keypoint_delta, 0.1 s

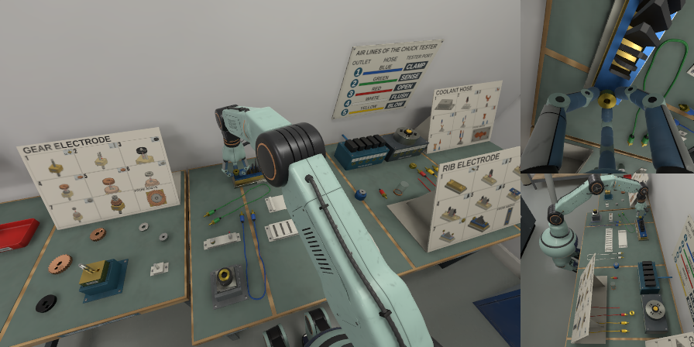R -101 589 576, 0 100 1, 19 1 -98, 27, tips 0 -22 147, 19 11 147, -19 11 147. Base. Camera 650, 0 72 69, 100 0 0

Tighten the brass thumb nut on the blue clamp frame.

R500500500504500483496500517t500505499i495497499m505498499 B500500500
